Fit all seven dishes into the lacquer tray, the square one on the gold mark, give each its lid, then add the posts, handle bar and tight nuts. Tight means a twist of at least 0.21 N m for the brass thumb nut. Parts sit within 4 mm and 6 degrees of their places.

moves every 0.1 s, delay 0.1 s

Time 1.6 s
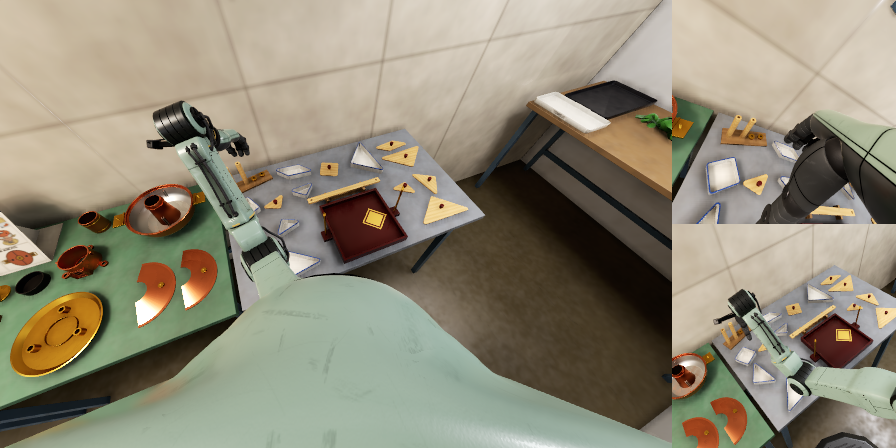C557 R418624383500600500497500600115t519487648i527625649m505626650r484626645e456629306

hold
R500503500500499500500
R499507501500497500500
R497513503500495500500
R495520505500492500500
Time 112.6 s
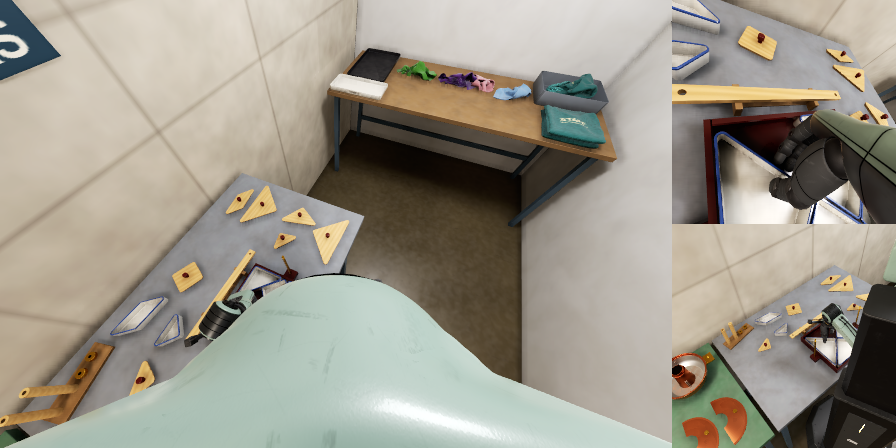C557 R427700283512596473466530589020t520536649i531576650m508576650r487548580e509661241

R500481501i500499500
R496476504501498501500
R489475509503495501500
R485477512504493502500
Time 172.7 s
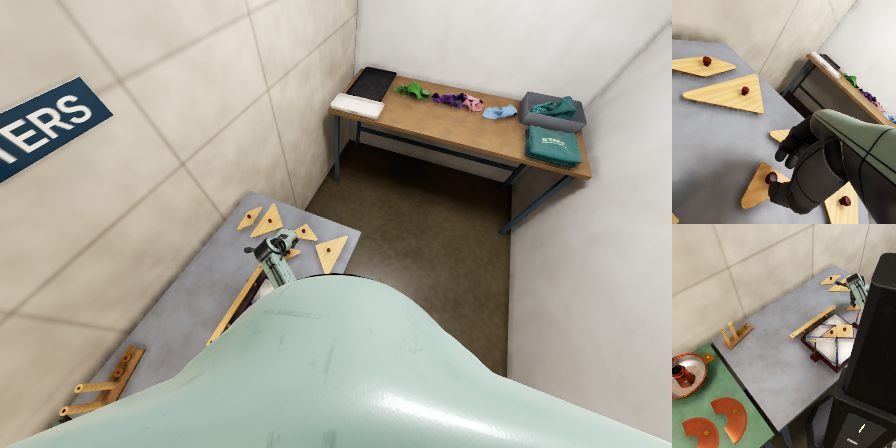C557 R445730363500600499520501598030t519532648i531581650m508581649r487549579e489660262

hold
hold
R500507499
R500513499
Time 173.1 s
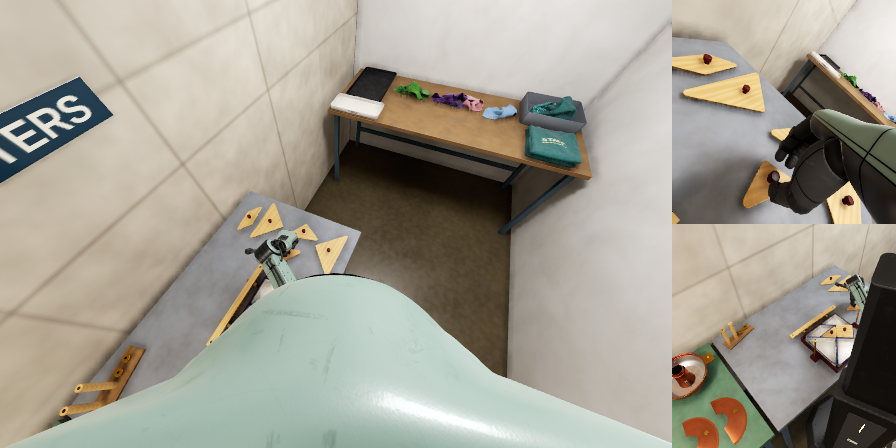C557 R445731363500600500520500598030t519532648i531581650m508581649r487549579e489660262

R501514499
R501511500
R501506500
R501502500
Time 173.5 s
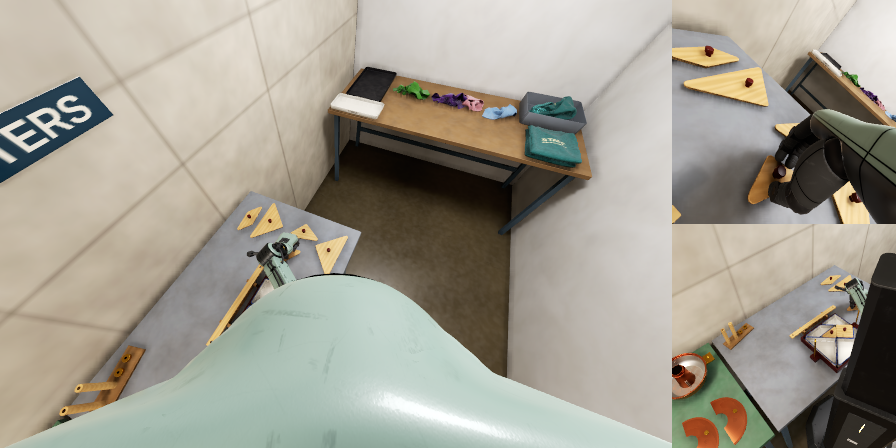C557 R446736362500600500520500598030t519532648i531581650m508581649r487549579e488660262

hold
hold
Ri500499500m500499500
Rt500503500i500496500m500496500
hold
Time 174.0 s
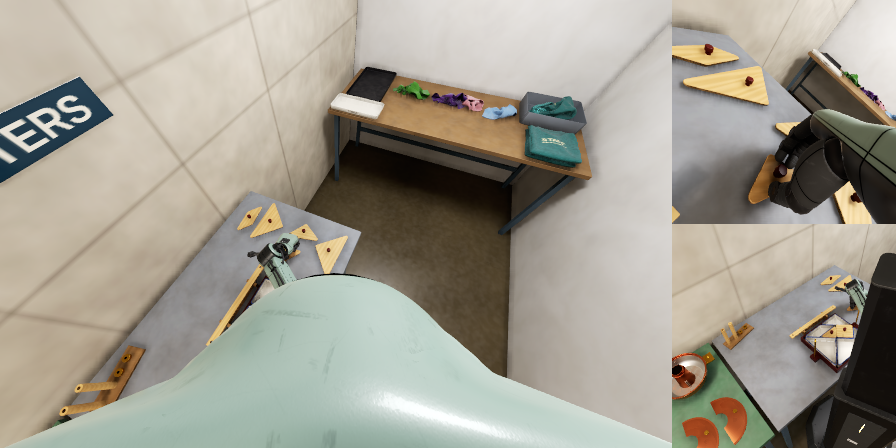C557 R446737363500600500520500598030t519532648i531581650m508581649r487549579e488660262

Rt500503500i500496500m500496500
Rt500503500i500496500m500496500
Rt500503500i500496500m500496500
Rt500503500i500496500m500496500
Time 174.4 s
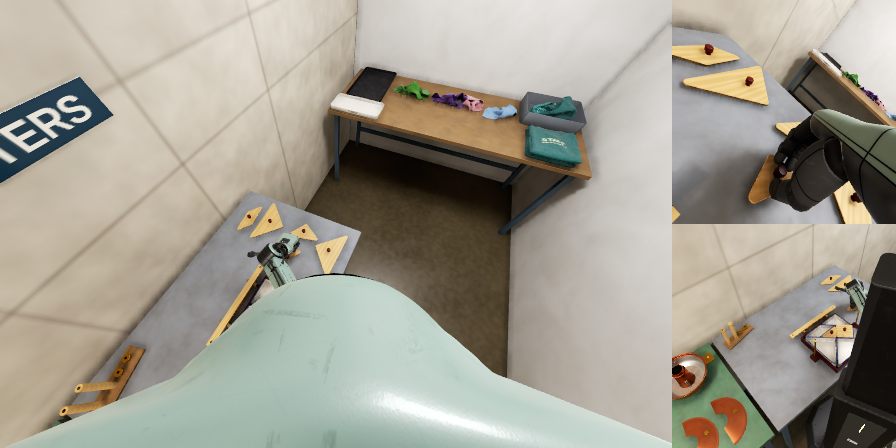C557 R446737363500600500520500598020t520536648i531575650m508575650r487549579e488660262

Rt500503500i500496500m500496500
Rt500503500i500495500m500496500
Rt500503500i500495500m500495500
Rt500503500i500495500m500495500
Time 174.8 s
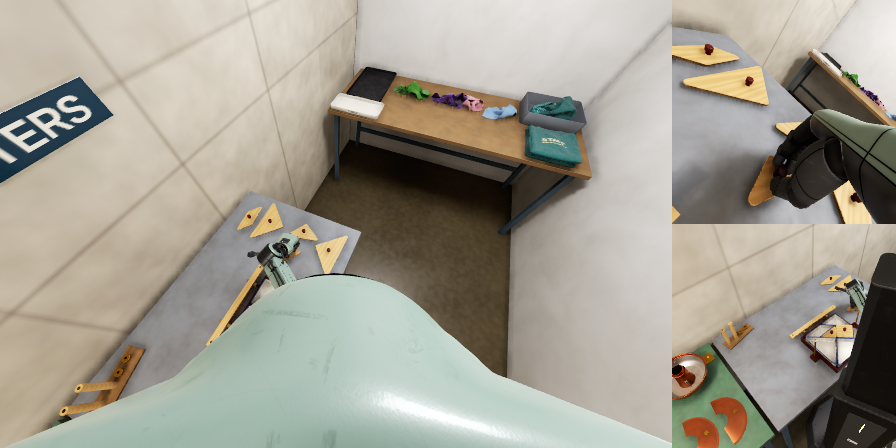C557 R446737363500600500520500598012t520539648i531570650m508570650r487549579e488660262

Rt499500500i500499500m499500500
Rt500507498i499497498m500498498r500500499
Rt501514496i498495497m499495497r500500496
Rt502518494i498492497m500493496
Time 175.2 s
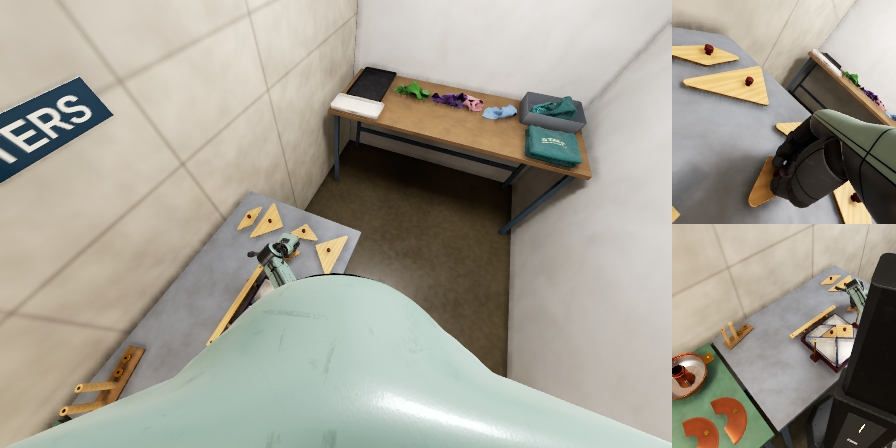C557 R446737363500600500520500598010t519539649i531568650m508569650r487549579e488660263

Rt502516495r500500496
Ri499491497m500492497r500500497
Rr500500497
Rr500501497
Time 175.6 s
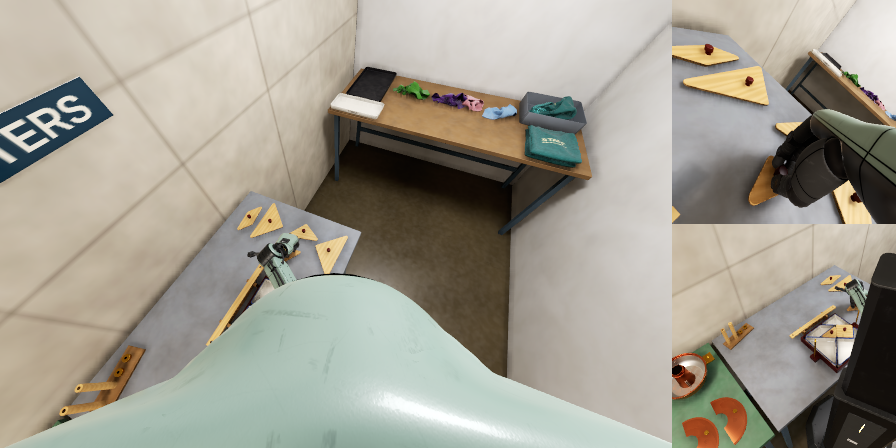C557 R446737363500600500520500598008t520541648i531568650m508568649r487549574e488660262

Rr500501497
hold
R500499500r500501497
R500494500
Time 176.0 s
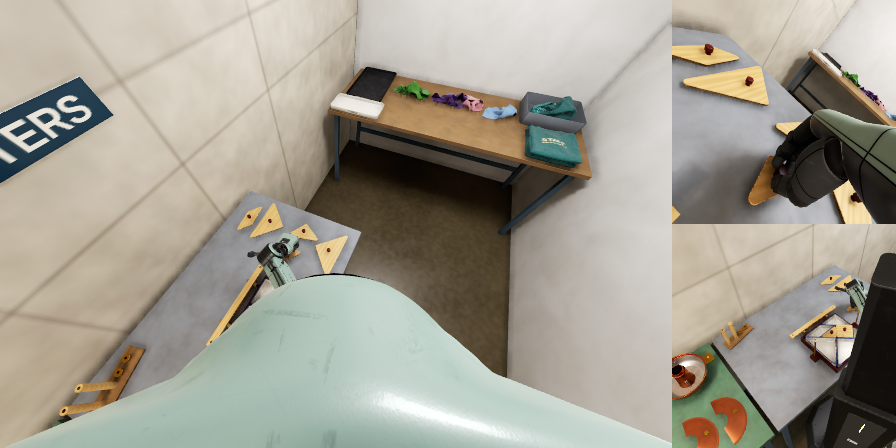C557 R446737363500600500520500598007t520541648i531567649m508568649r487550570e488660262

R499488500
R499481500r500501498
R499474500
R499465498500498500500
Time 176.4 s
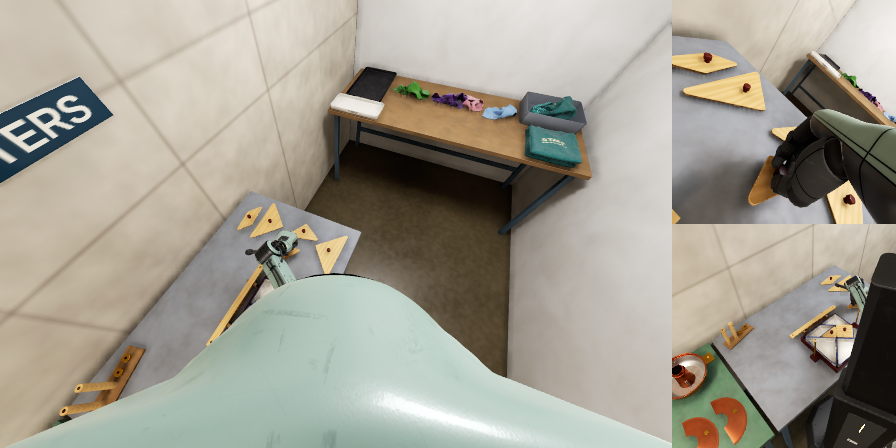C557 R445732363500600500520500598007t520541648i531567649m508568649r487551568e489660262

R499460496500495500500
R497470493500490500500
R496485491500485500500
R496496490500483499500
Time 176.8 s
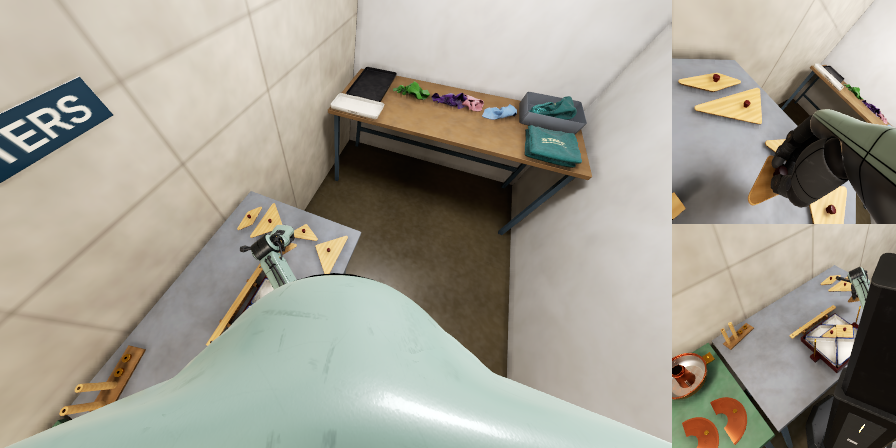C557 R444716361500600501509499600007t520541648i531567649m508568649r487551567e491661259

R495500490500482500500
R494501490499482500500
R494500490499483500500
R494500490500483500500
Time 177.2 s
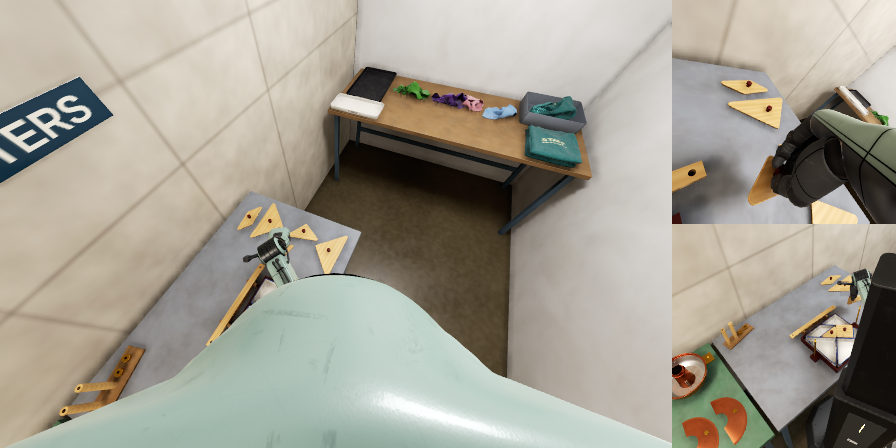C557 R442716357501600500482500598007t520541648i531567649m508568649r487551567e494661254

R494500489500483501500
R495500490500483501500
R495500490500483500500
R494500489499483500500
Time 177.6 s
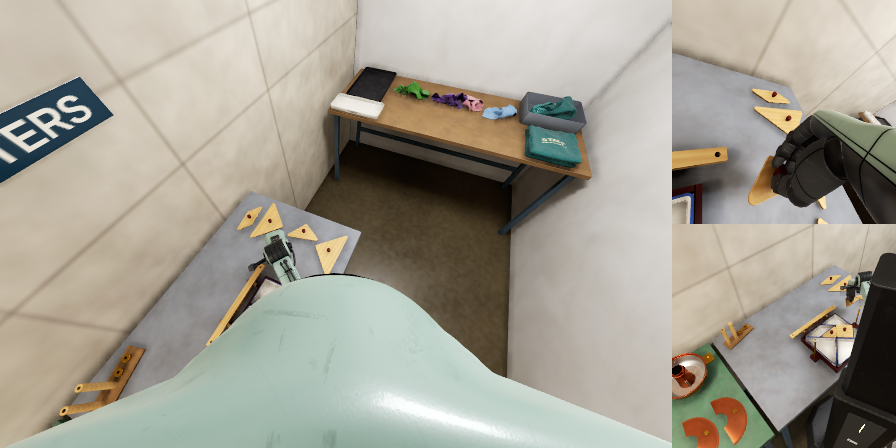C557 R439716352501600501457500590007t520541648i531567649m508568649r487551567e496662251

R493500489499482500500
R493500489500482501500
R494500489500483501500
R494500488499483500500
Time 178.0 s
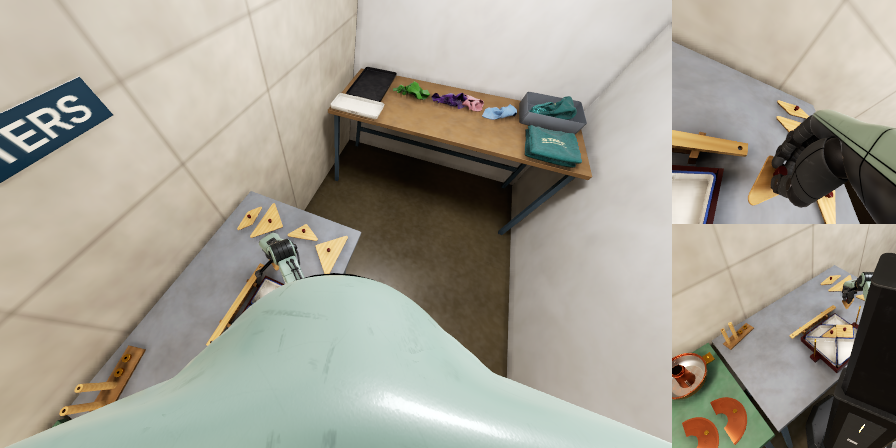C557 R436716348500600501434500575007t520541648i531567649m508568649r487551567e497662250

R494499488499483500500
R494499487500483500500
R493499485500483500500
R493499481499483500500
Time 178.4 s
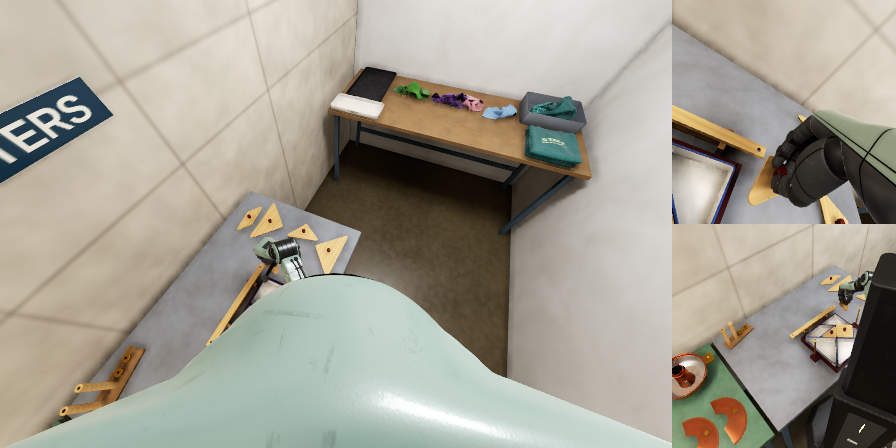C557 R433716342501600501417500556007t520541648i531567649m508568649r487551567e497662250

R493499479499483500500
R493500475499483500500
R493500471499483500500
R493500470499483500500
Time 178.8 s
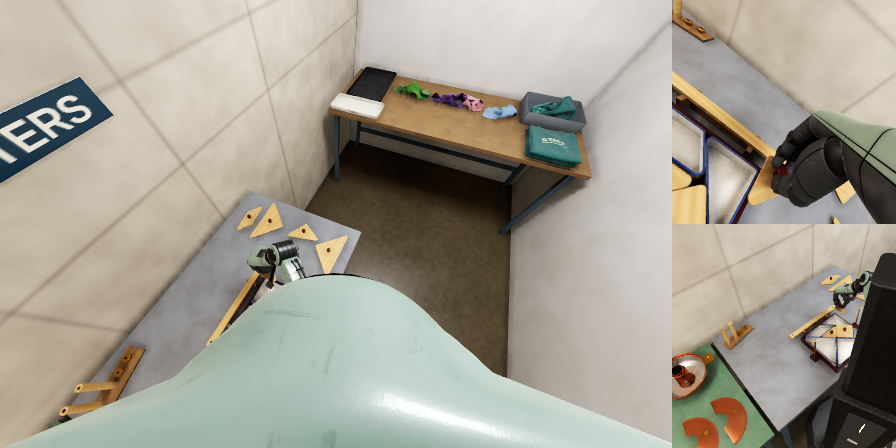C557 R430716332501600501405501532007t520541648i531567649m508568649r487551567e498662249

R493501469499482500500
R494501468499482500500
R494500468499483500500
R493499468499483501500
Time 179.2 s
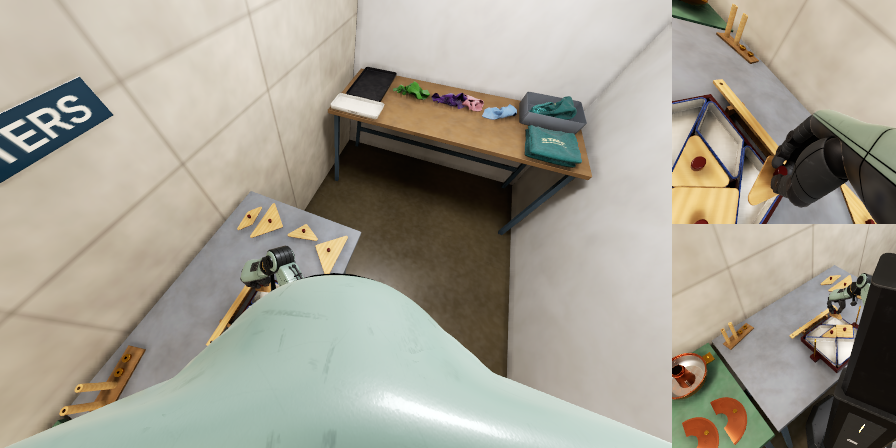C557 R426716319501600501400501505007t520541648i531567649m508568649r487551567e499662246

R495499469499483500500
R501499471499483500500
R509498473499483500500
R521499475499483500500
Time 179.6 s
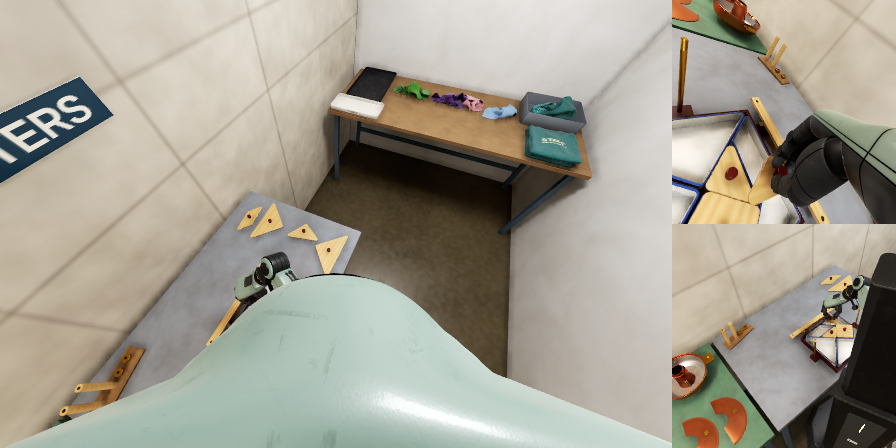C557 R425715305500600501402501479007t520541648i531567649m508568649r487551567e501662243

R533500476499483500500
R541501481499485500500
R546502488499488499500
R548504500499493499500
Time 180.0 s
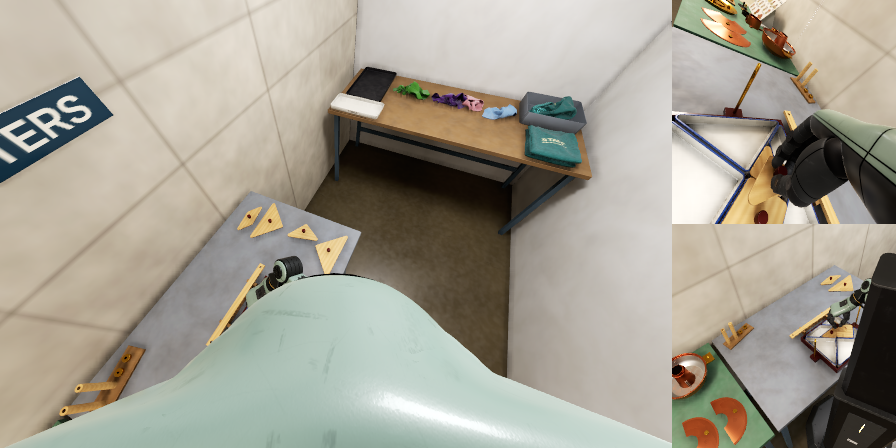C557 R439715296499600501410500456007t520541648i531567649m508568649r487551567e505661236

R547505512t503516495
R542506521500503498500
R535507525500506498500
R525511520499505498500
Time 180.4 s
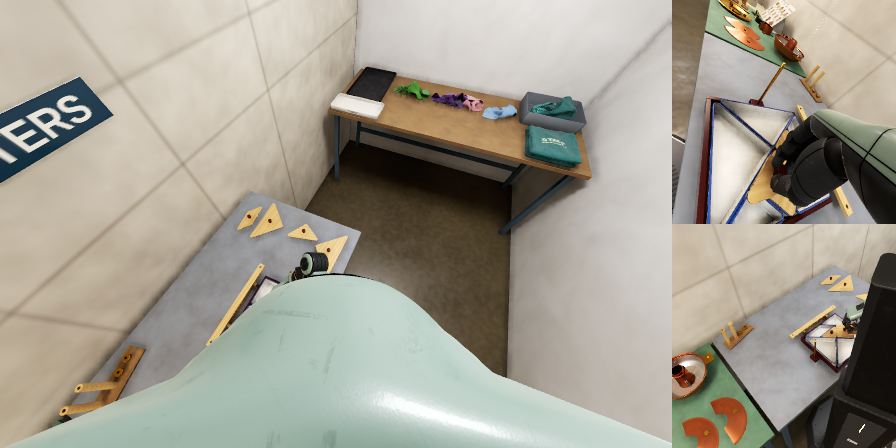C557 R458717302499600501411499455007t521541648i531567649m508568649r487551567e503661233

R515515514500504498500
R507515507
R502512501
R500506499
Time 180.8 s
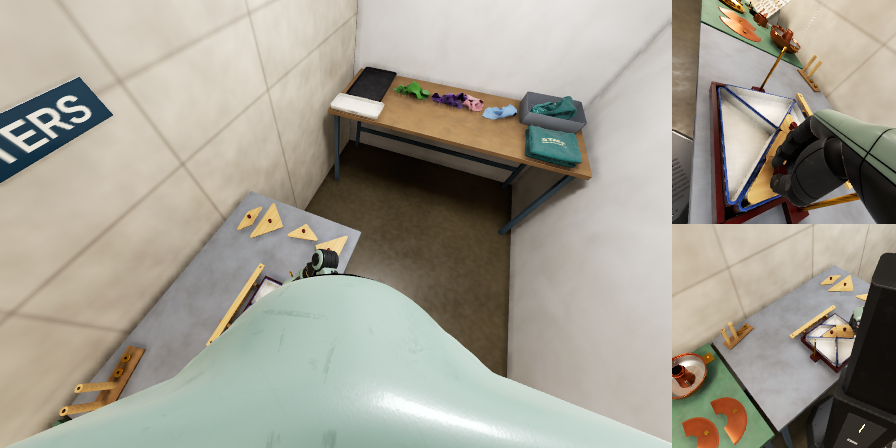C557 R464723306500600500409500459007t521541648i531567649m508568649r487551567e501661236

R500502500
hold
hold
R501501501499497500500
R502503502499495501500
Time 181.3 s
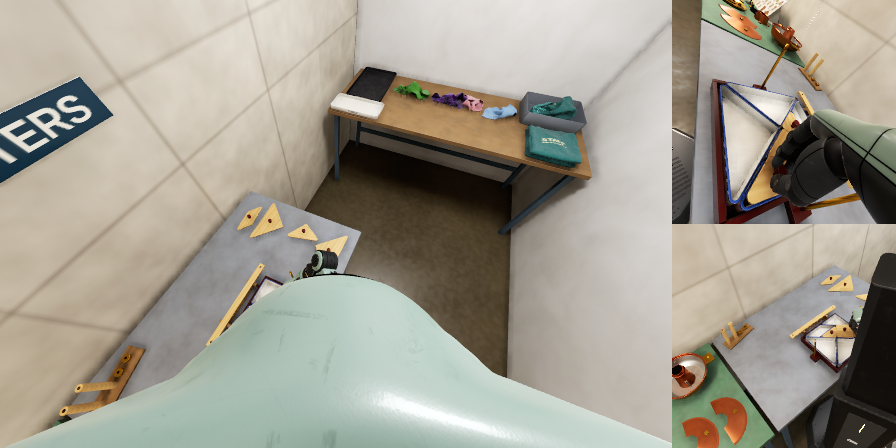C557 R464724306500600501409500459007t521541648i531567649m508568649r487551567e501661236

R502505502499496501500
R501506501
R500506499t501516495
R499505499
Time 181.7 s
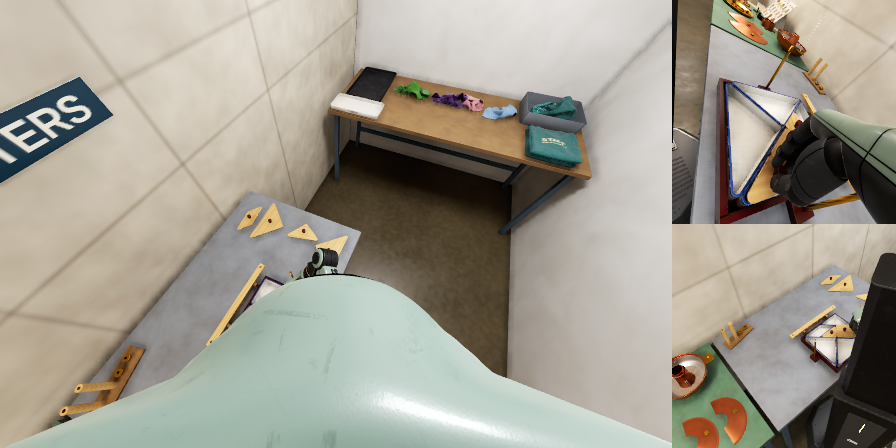C557 R465726307499600499411499455007t521541648i531567649m508568649r487551567e500662239

hold
hold
R500501499
R500498498500499500500
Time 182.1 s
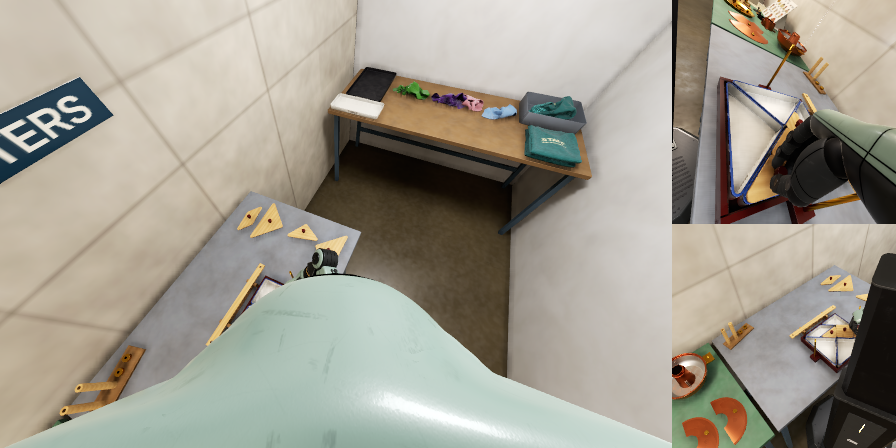C557 R464727307499600499411499454007t521541648i531567649m508567649r487551567e500662239

hold
R501500498500499500500
R502502499
R501504500
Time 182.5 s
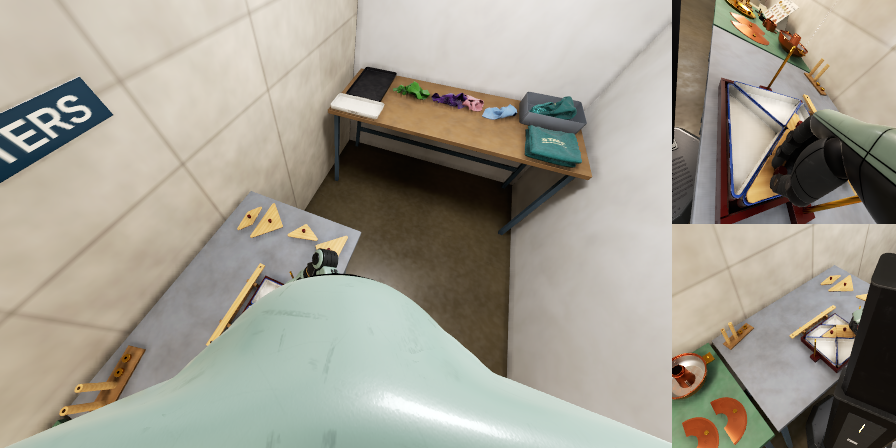C557 R465726306499600500412499453007t521541648i531567649m508567649r487551567e501662239

R500504500
hold
hold
R501501500t500517494i498493498m499494497
R501499500
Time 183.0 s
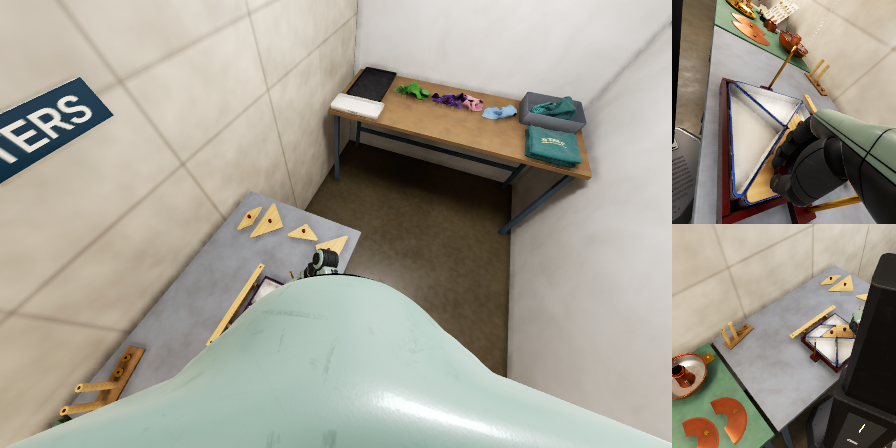C557 R465727306499600500412499453007t521541648i531567649m508567649r487551567e500662239

R501500501500499500500
R501500501
R501501500t500515495
R501503499
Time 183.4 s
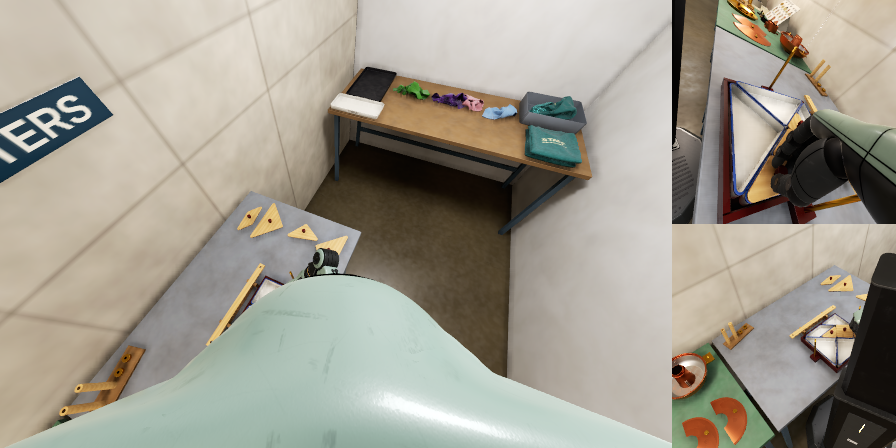C557 R465727306499600499412499452007t520542648i531568650m507568649r487551567e500662239

hold
hold
hold
R500499501
hold
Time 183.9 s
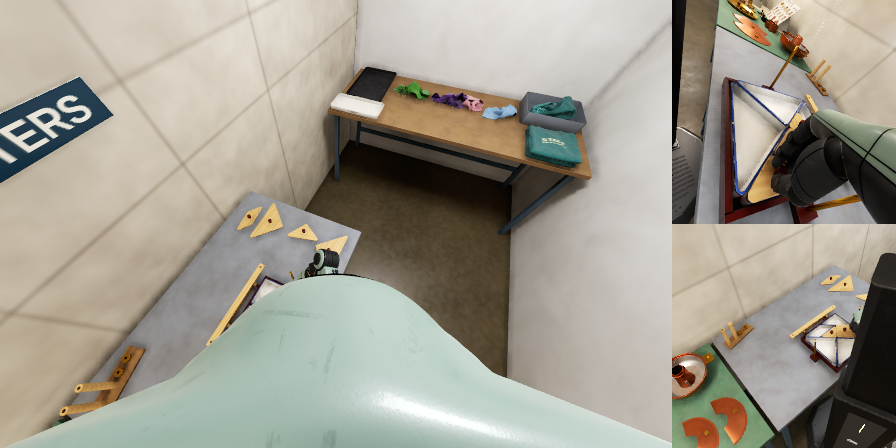C557 R466727306499600499412499452007t520542648i531568650m507568649r487551567e500662239

R500499501
R500500501
hold
hold
Rt499511497i498494498m500495498
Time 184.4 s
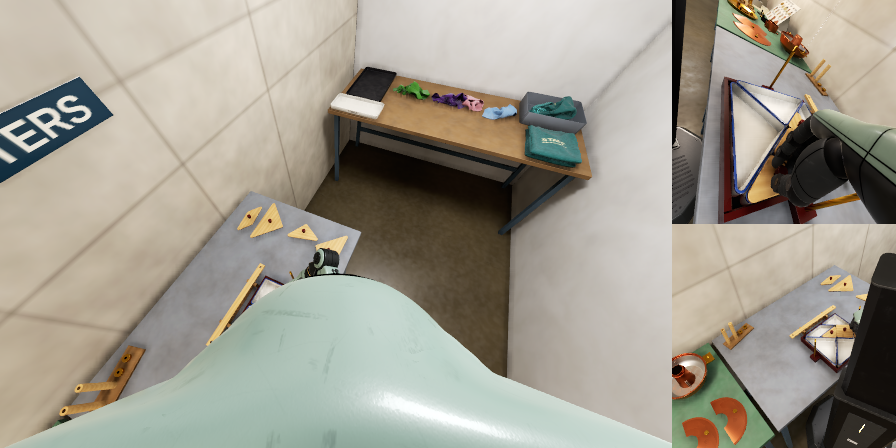C557 R466727307499600499412499452007t520542648i531568650m507568649r487551567e500662239

Rt500504499i499498499m500498499
Rt500499500i500501500m500501500
hold
Ri500501500m500501500
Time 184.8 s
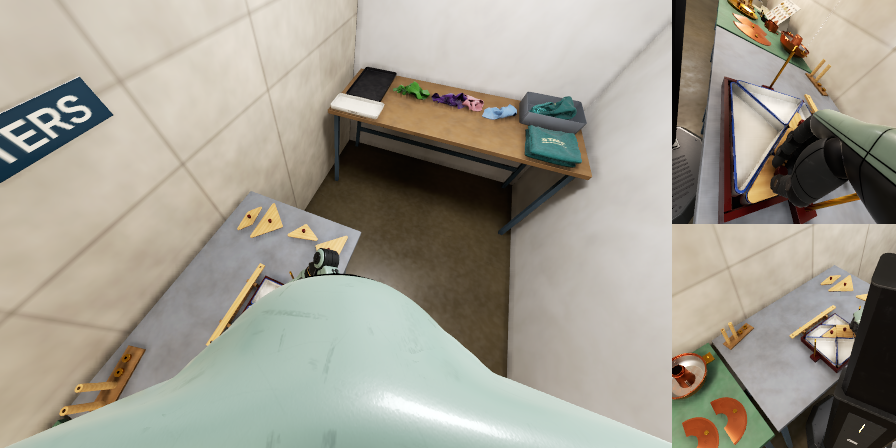C557 R466727307499600499412499452010t520540648i531569650m507569649r487551567e500662239

Rt500499500i500501500m500501500
Rt500497500i500503500m500503500
Rt500493500i500509500m500508500r500499504
Rt500492500i500510500m500509500r500498506
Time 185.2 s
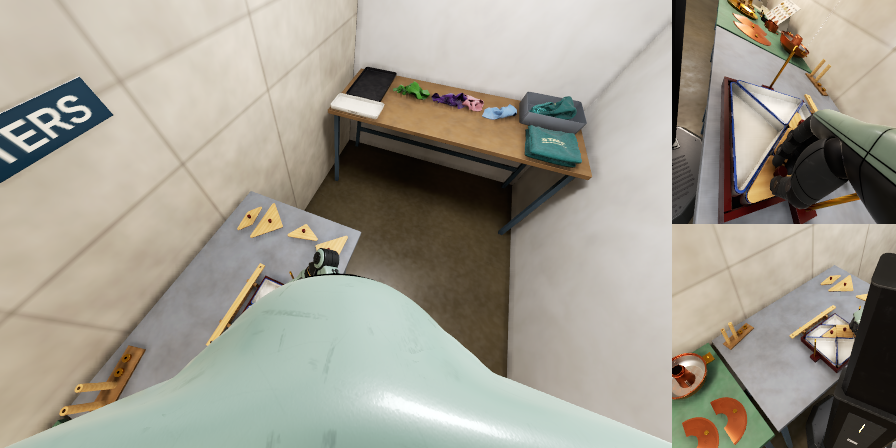C557 R466727307499600499412499452014t520538648i531572650m507572649r487551567e500662239

Rt500495500i500507500r500499506
Rt500499500i500502500m501503500r500499507
Rr500499506
Rr500499505
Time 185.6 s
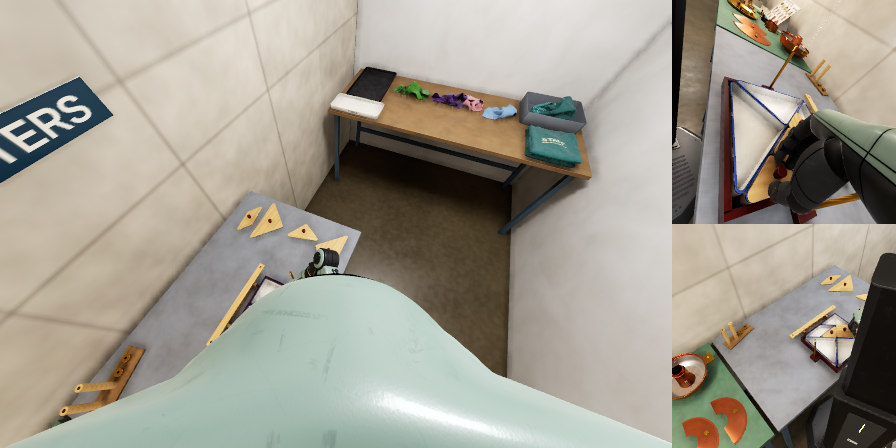C557 R466727307499600499412499452028t520532648i531580650m508580649r487549576e500662239

hold
hold
R500495500t499498501i500502500m500502501r500500501
R500488500
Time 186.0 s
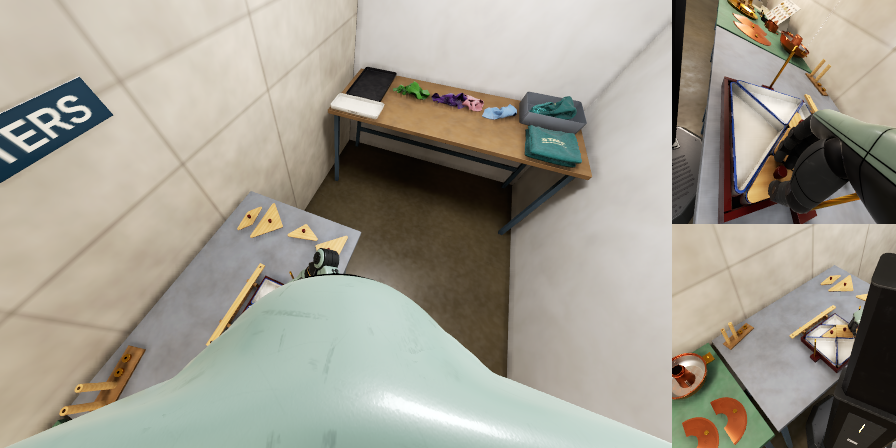C557 R466727307499600499412499452028t520533648i531580650m508580649r487549579e500662239

R500481501t500498500m500501500
R503477502500502500500
R512481506500508499500
R522487509500513499500
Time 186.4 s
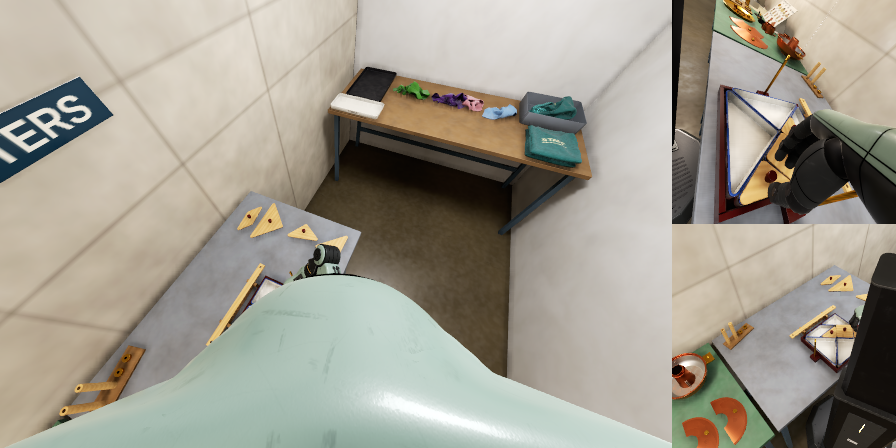C557 R467718308499600500411499455032t520531649i531582650m508581650r487549580e500662239

R527493511500516500500
R528497511500517499500
R528499514500517499500
R526500518500518499500
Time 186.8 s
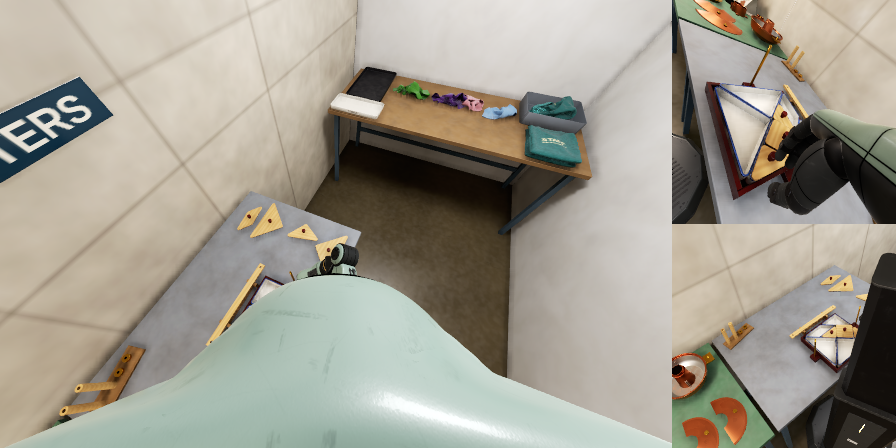C557 R479716312499600500403499478032t520530648i531582650m508581650r487549580e499661237

R522500524500518498500
R517500529501518498500
R511501534501517499500
R505502537500517500500
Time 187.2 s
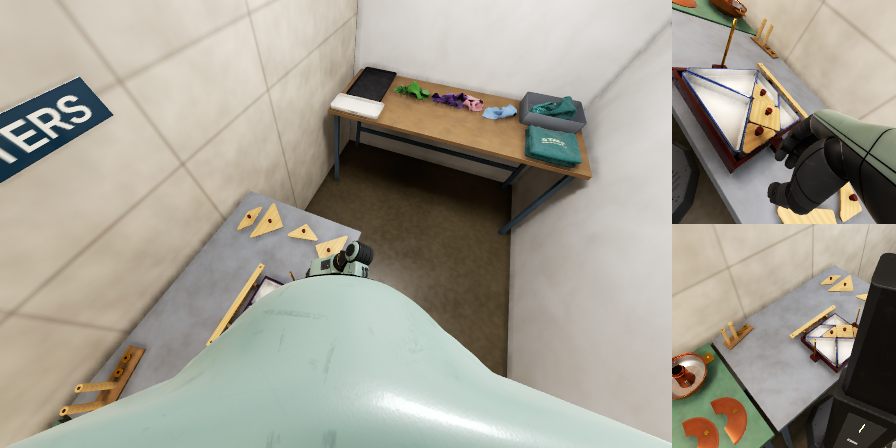C557 R488716323500600500400500505032t520530648i531582650m508581650r487549580e499662241

R502501539500518500500
R501501541501518499500
R499501542501517499500
R498501541501517500500
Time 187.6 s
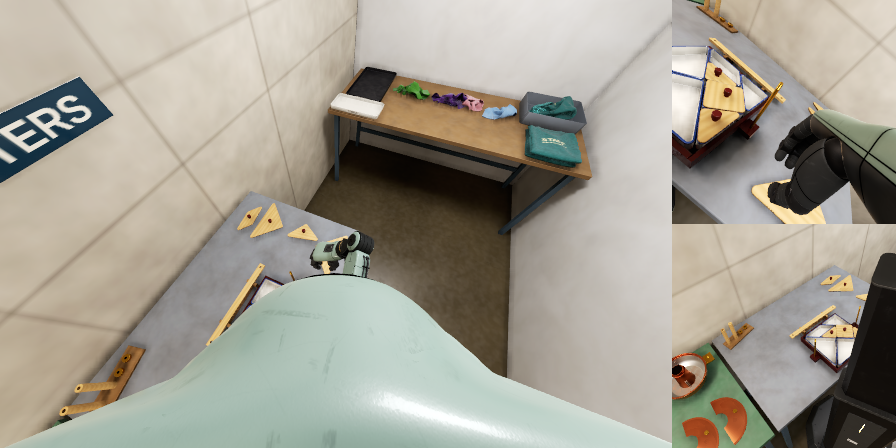C557 R489716341500600499405501531032t520530648i531582650m508581650r487549580e501662250

R495501539502518500500
R492501538502518500500
R485501536501518500500
R479501536501518500500
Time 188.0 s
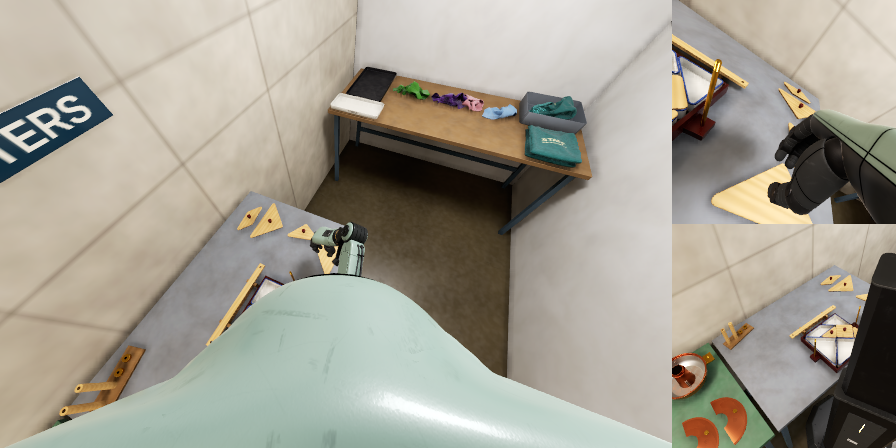C557 R487717358500600499417500555032t520530648i531582650m508581650r487549580e502661258

R475501535501517500500
R474501535502517500500
R473501536502518500500
R472501536501518500500
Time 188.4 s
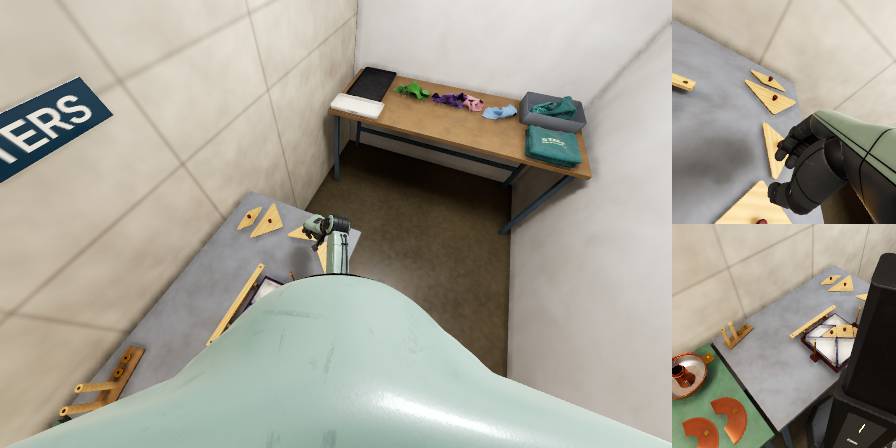C557 R478717371500600499432501573032t520530648i531582650m508581650r487549580e500660265

R472500536501517500500
R473501535502517500500
R475508531502516500500
R479516525501513500500
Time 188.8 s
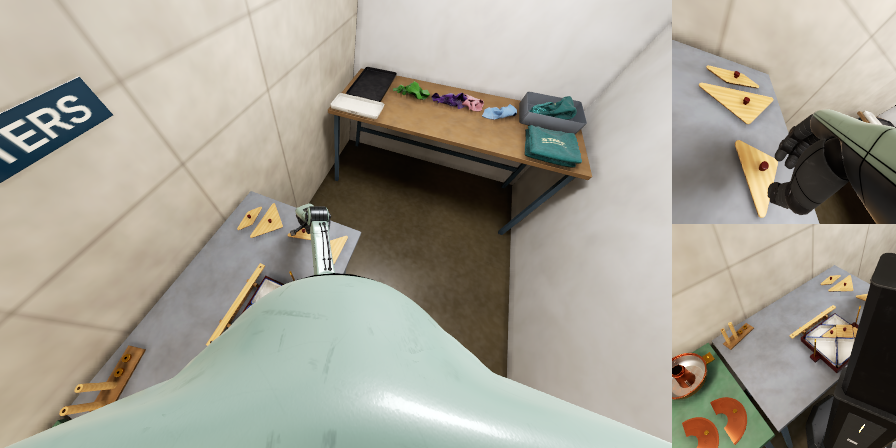C557 R466718388500600499456501590032t520530648i531582650m508581650r487549580e495657276

R487522513501507500500
R494525503
R499521499
R501513500
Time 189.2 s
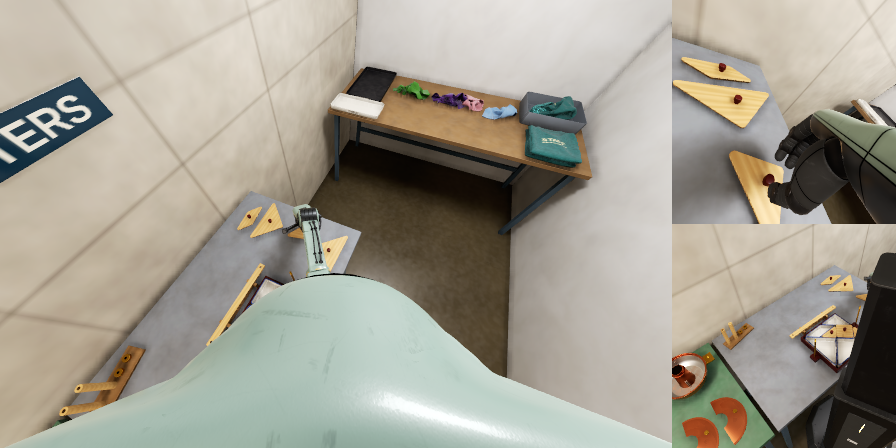C557 R461728393500600499465501594032t520530648i531582650m508581650r487549580e492654283

R501506500
hold
hold
hold
R500507500
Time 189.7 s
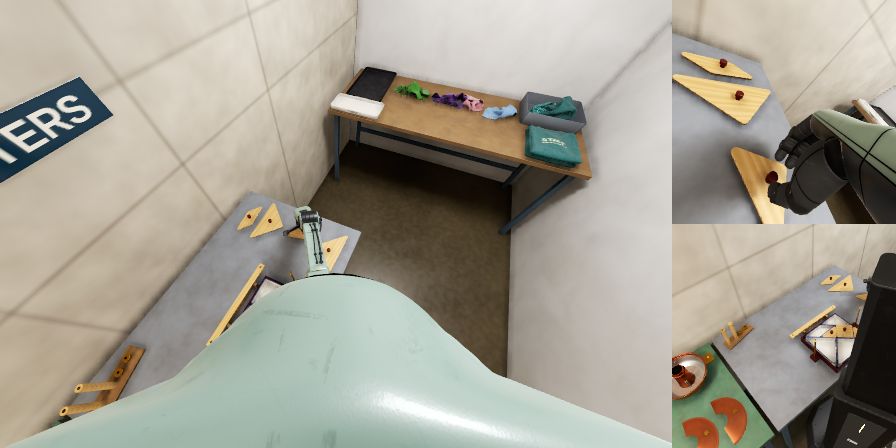C557 R461730393500600500465500593032t520530648i531582650m508581650r487549580e492654283

R499513500
R499515500
R500513499
R500508499500501500500
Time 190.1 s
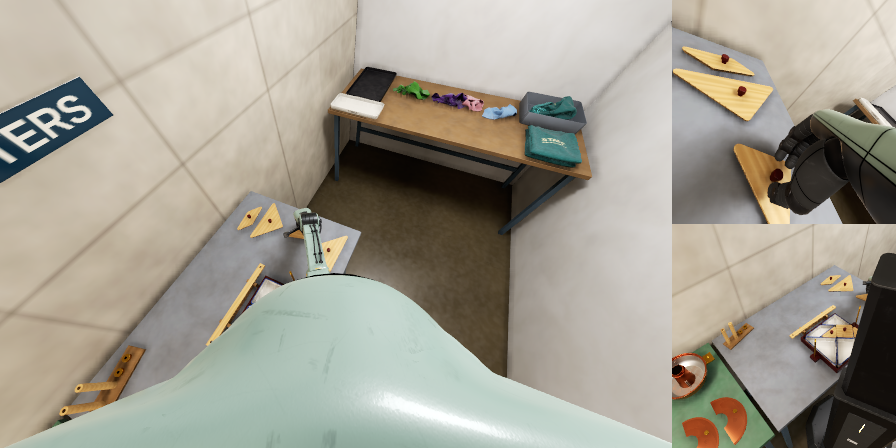C557 R461735393500600500464500593032t520530648i531582650m508581650r487549580e491653285

hold
hold
hold
Rt500502500i500497500m500498500
Rt500505500i500494500m500495500
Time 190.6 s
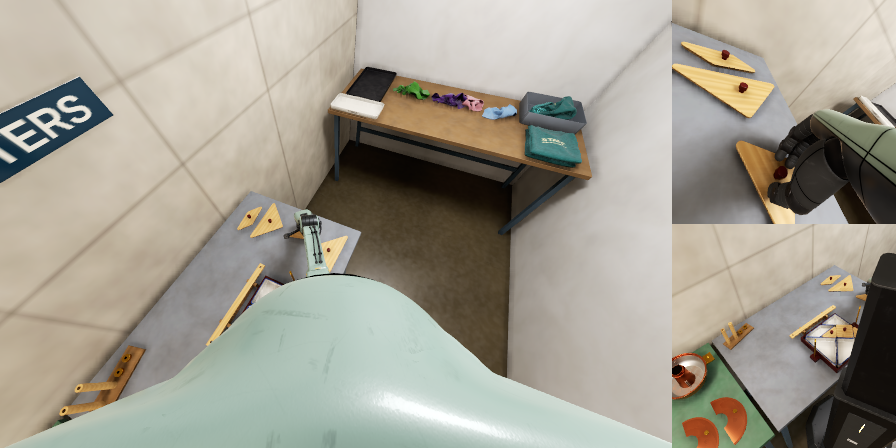C557 R461737393500600500465500594032t520530648i531581650m508581650r487549580e491653285

hold
Rt500504500i500494500m500495500
Rt500504500i500494500m500495500
Ri500494500m500495500
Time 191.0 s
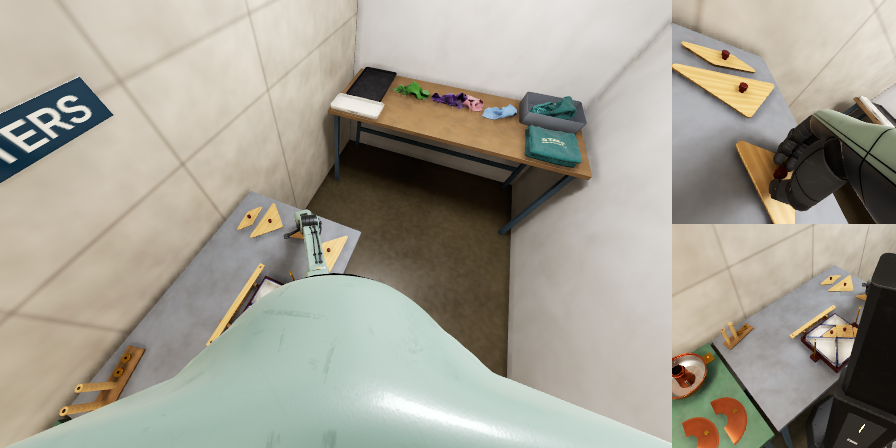C557 R461737393500600500465500594020t520536648i531574650m508575650r487549580e491653285

Rt500504500i500494500m500495500
Rt500504500i500494500m500495500
Rt499504500i500494500m500495500
Rt499500500i499498499m500499500
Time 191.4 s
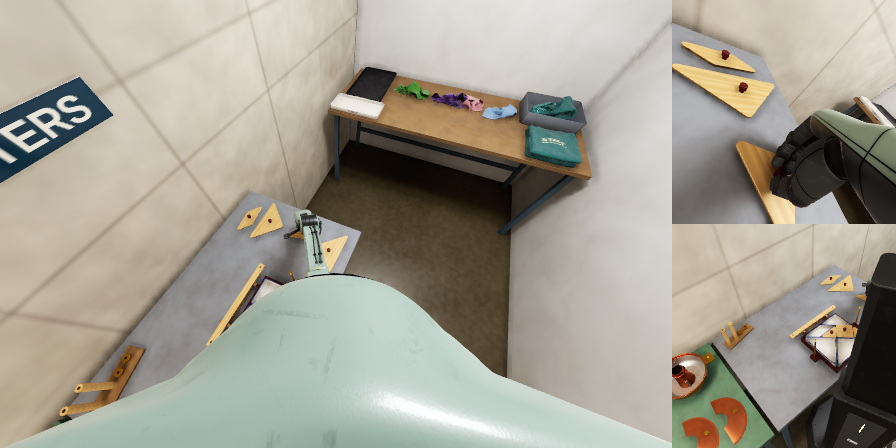C557 R461737393500600500465500594010t520539649i531568651m508570650r487549580e491653285

Rt500507498i499496498m499497498r500500499
Rt502514495i498494497m499495496r500500496
Rt502519494i498492497m499492496
Rt502517494r500500496
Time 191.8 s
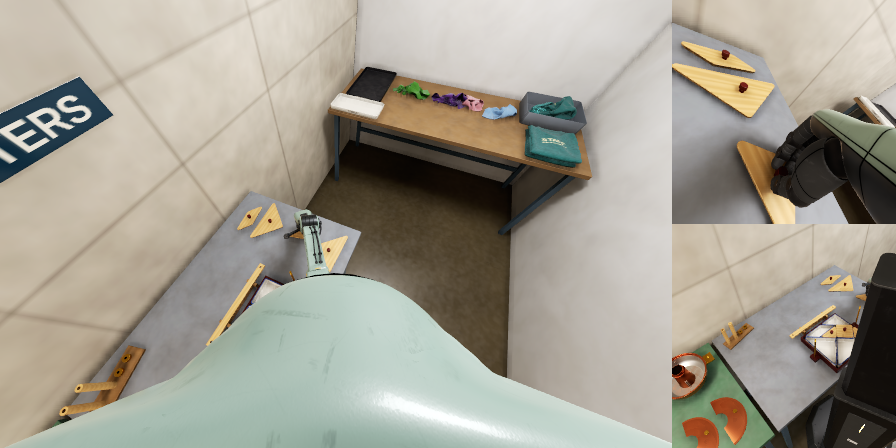C557 R461737393500600500465500594008t520541648i531566650m508569649r487549577e491653285

Rt502516495i498491497m500492497r500500497
Rr500500497
Rr500500497
Rr500501497
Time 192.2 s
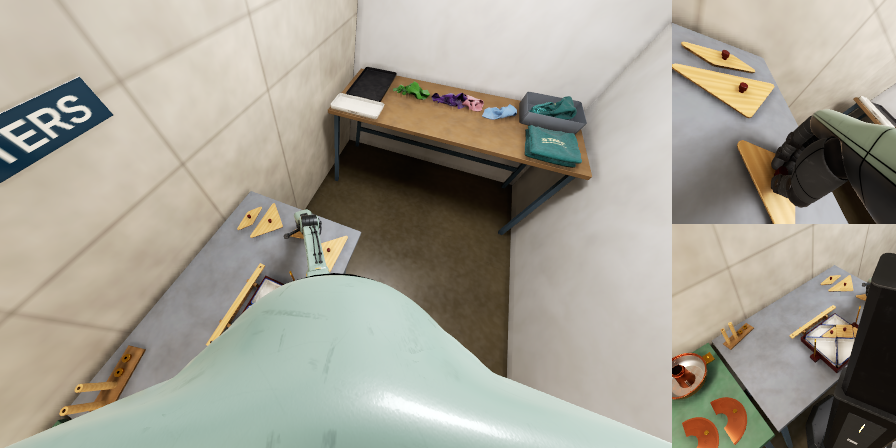C557 R461737393500600500465500594007t520541648i531566650m508569650r487549573e491653285

hold
Rr500501497
R500495499
R500489500
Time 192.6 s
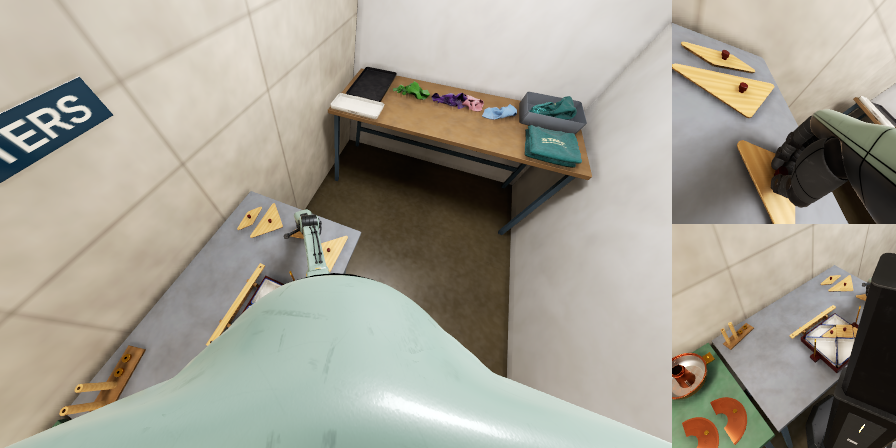C557 R461737393500600500465500594007t520541648i531566650m508569650r487550570e491653285

R500482501r500501498
R499476501
R497469498500499500500
R494465493500498500500
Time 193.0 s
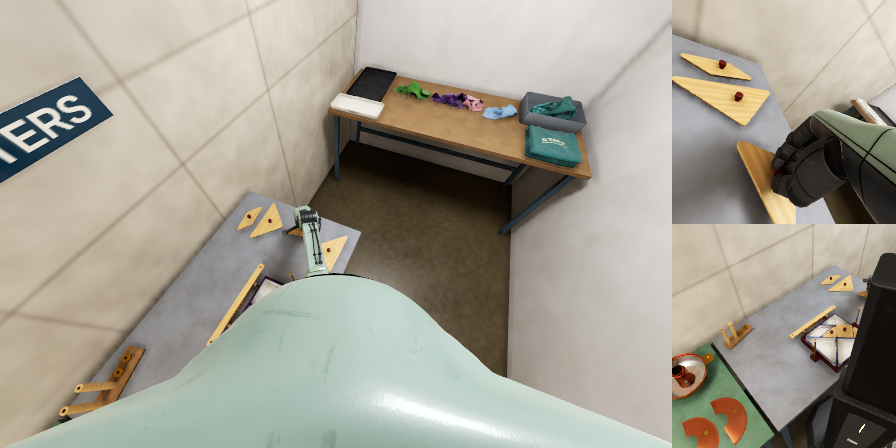C557 R461728393500600500465500594007t520541648i531566650m508569650r487551567e492654283

R488471481500496500500
R482480469499493500500
R477491460499491500500
R476497458499491500500
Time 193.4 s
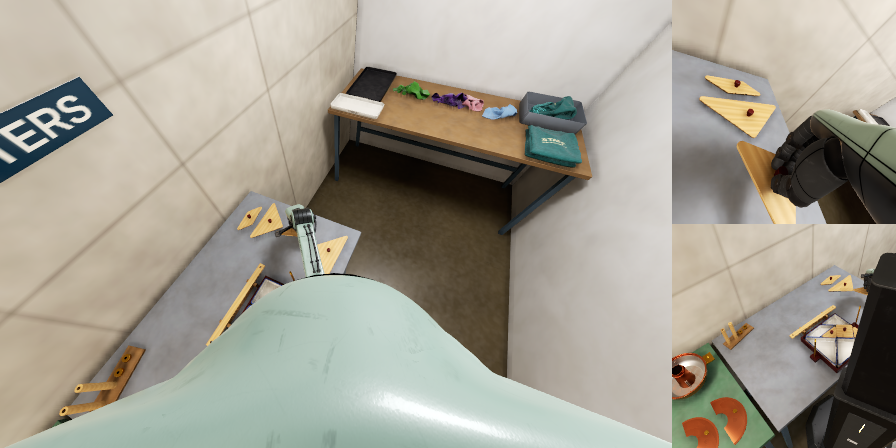C557 R455716383500600501458499591007t520541648i531566650m508569650r487551567e492657275

R475501459499491500500
R475501461499490500500
R476502461499490500500
R477501461500491500500
